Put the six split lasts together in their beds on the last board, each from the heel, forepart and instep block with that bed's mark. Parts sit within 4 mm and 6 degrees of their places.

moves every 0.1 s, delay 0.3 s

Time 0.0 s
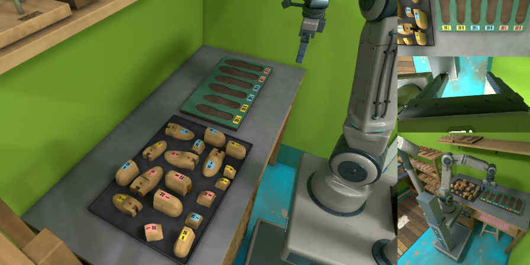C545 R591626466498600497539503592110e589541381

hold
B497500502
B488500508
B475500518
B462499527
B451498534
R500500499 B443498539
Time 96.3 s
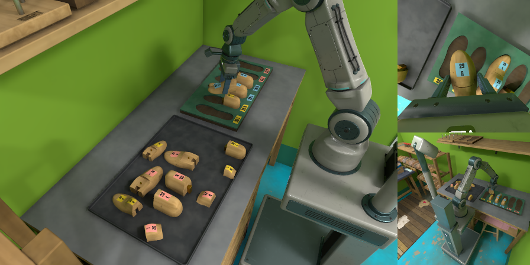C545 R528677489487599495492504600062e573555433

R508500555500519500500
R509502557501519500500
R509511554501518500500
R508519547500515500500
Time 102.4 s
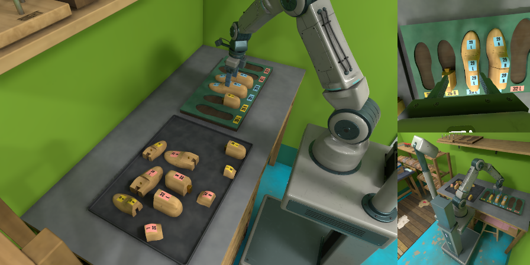C545 R537681501489599502546503589073e569559437

R501506435499500498500
R501506435499500498500
R500506434498500498500
R499506435498500498500
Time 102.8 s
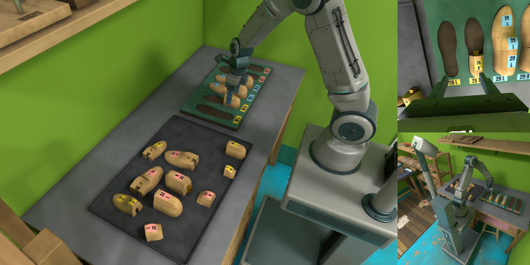C545 R536683474492600500547504588073e570552423

R499505437499501498500
R500505440499501498500
R500505448499500498500
R500505459
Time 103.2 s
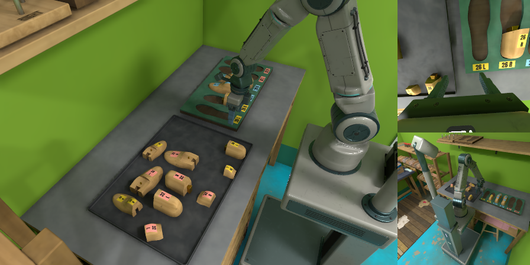C545 R537686447495600499547504588073e572548410

R499506473499500499500
R499507485
R499506493
R500505497
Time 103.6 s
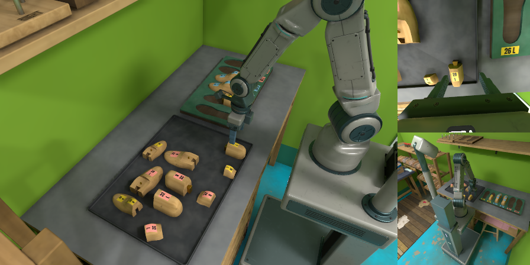C545 R537688425497600498548503588073e573547400

hold
R500501500
hold
hold
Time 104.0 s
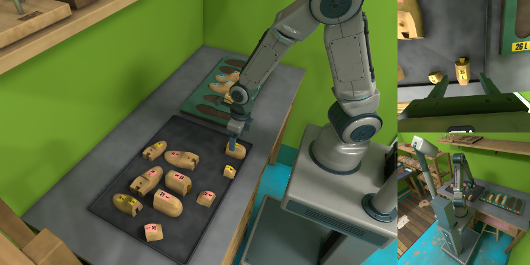C545 R536691420498600498548503588073e571548399

R500507499500500500484
R501514498
R501522499
R501524500
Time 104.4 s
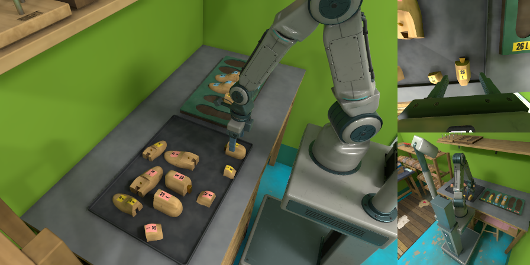C545 R536691420497600498548503588073e571548399

R500520500
R500514499
R500508499
R500505500
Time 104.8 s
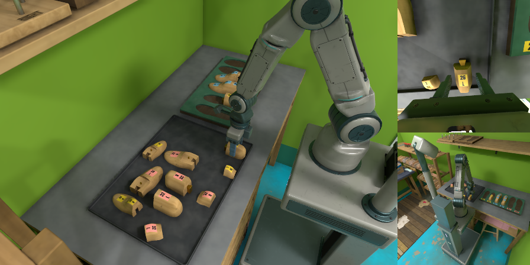C545 R537700420498600498548503588057e564552402

hold
hold
hold
R500500500500500500484
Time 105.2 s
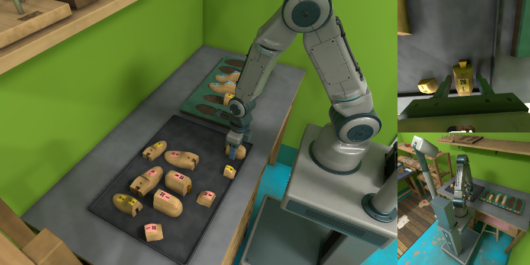C545 R536703419498600498548503588057e560555404

hold
hold
hold
R500500500500500500496
hold
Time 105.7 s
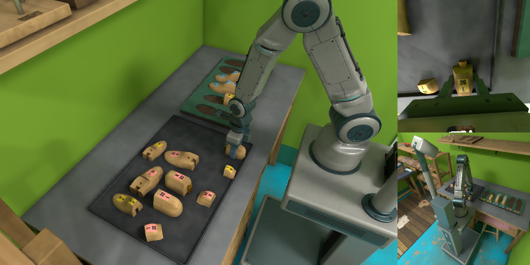C545 R536703419498600498548503588044e560555404

hold
R500493502
R499486508
R497482523
R494483539500499500500e508496510
R491487554e502501520
R490492561500498500500e496507527
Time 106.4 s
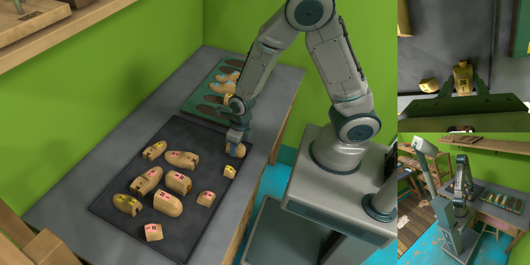C545 R536701421498600498548503588044e562553403

R490495564
R490496561500499500500
R491496552500499500500
R493498542
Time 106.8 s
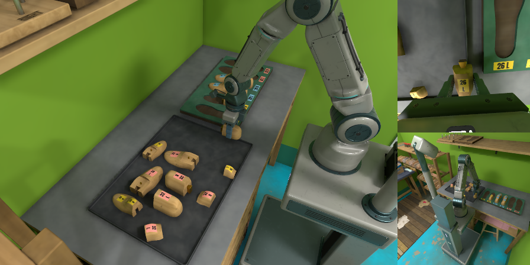C545 R533695441498600497547504588044e563553411

R496501529501499500500
R498503519
R499504509
R499504504
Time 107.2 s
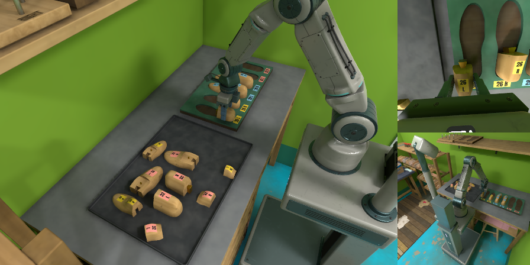C545 R529694463498600497545504589044e561558422

hold
hold
R500500500
hold
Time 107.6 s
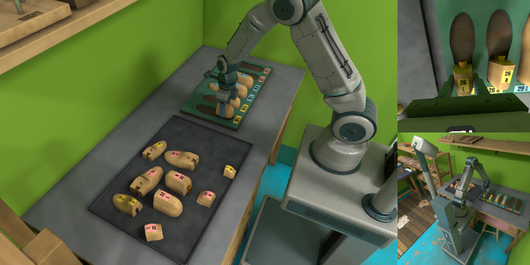C545 R529695468498600497545503589044e559560425

hold
R500501501
R500502502
R500503502500499500500
R500504501
R500504501
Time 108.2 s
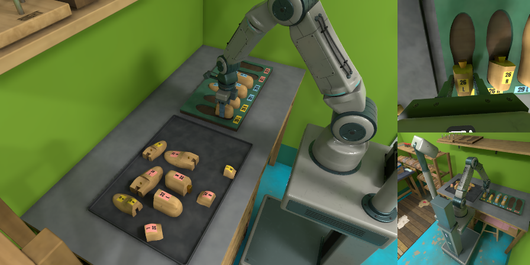C545 R529696469498600497545503589044e559561426

R500504501
R500505500
R500505500
R500505500
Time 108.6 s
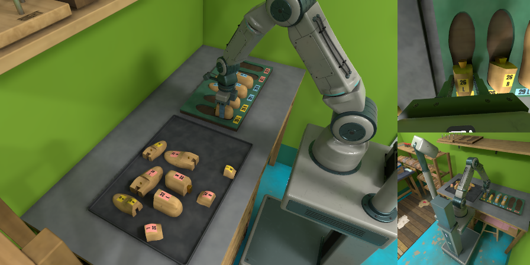C545 R529698469498600497544503590044e558562427

R500505500
R500500500
hold
hold
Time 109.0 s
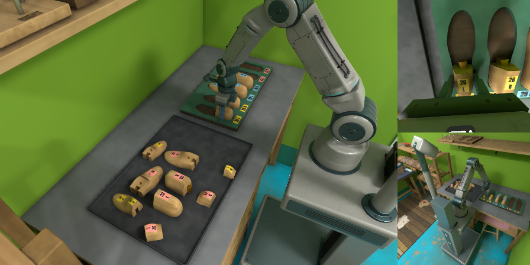C545 R529700469498600497544503590044e557563428

hold
hold
hold
R500500499500500500514
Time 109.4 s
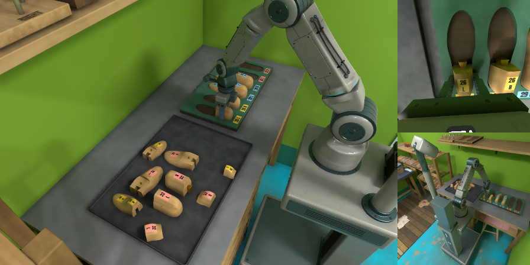C545 R529700469498600497544503590044e557563428

R500500499500500500511
hold
hold
hold
hold
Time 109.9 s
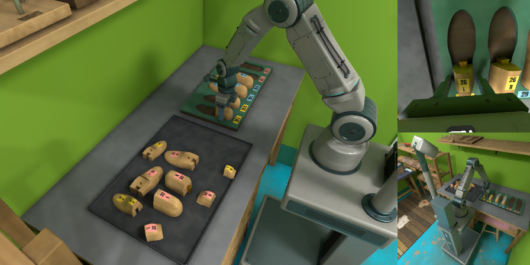C545 R529700469498600497544503590055e557563428

R500492500
R500483500
R501471500500501500500
R501464498500503500500
R500468488500508500500
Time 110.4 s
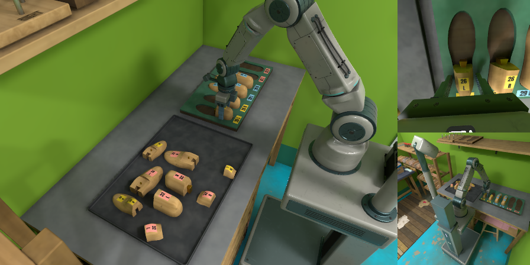C545 R528698469498600497544503590055e558562427

R501479476500514500500
R501493464500521500500
R501503458500526500500
R501508455499528500500
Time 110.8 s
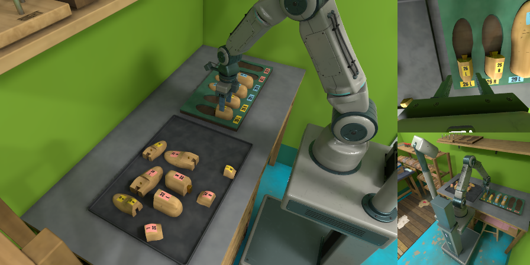C545 R529685466497600498551503586055e564555421

R500508455499528500500
R500507455500528500500
R499506454500528500500
R499506454500528500500
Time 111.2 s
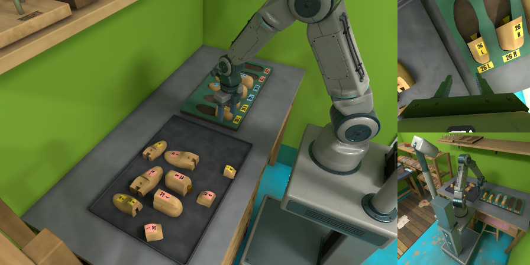C545 R529686448496600498579504561055e566552410

R500507454499528500500
R500508454499528500500
R501508453500528500500
R501507453500528500500e501503464
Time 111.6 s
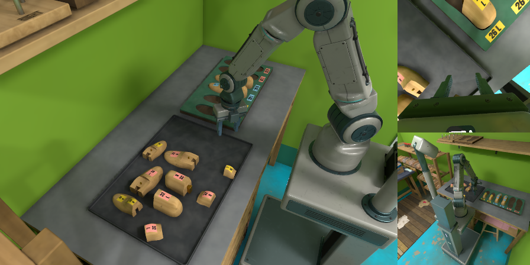C545 R528688429496600500597504525055e566551398

R501507454500527500500e502504465
R501507461499523500500e502505472
R500507470499518500500e501505479
R500508481500512500500e498505487
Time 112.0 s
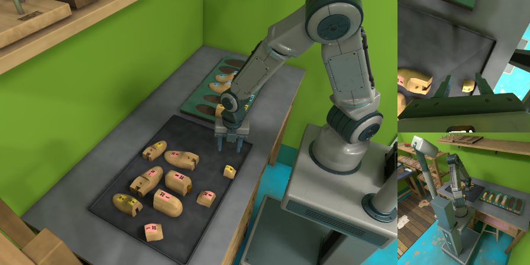C545 R528692410496600501599504485055e566551385

R500508489500507500500e496505493
R500506494e495503497
R500505497499501500500e496502500
Re497501501
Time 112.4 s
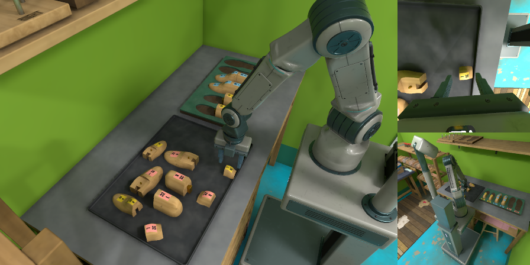C545 R528695398497600502592504462055e566554375

hold
hold
hold
R502504499501501500489
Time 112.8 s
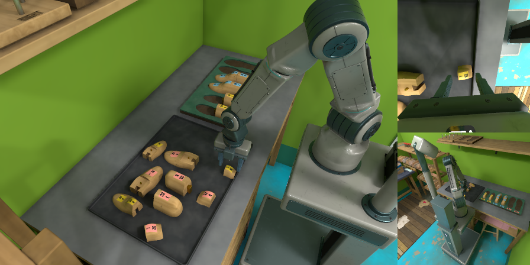C545 R527697397497600502592503460055e564555374

R504508498
R504509498
R501508499
R500507500
R500505500
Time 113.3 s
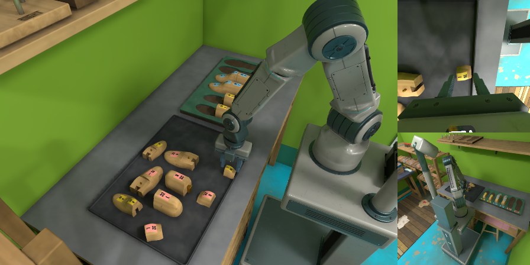C545 R528698397497600502591504459044e564555374

R500503500
R500502501
R498502501
R495501502
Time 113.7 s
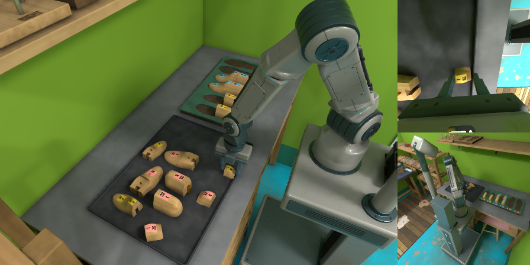C545 R529701397497600503591504459044e561557374

R493500503
R493499504
R494500503
R496500502
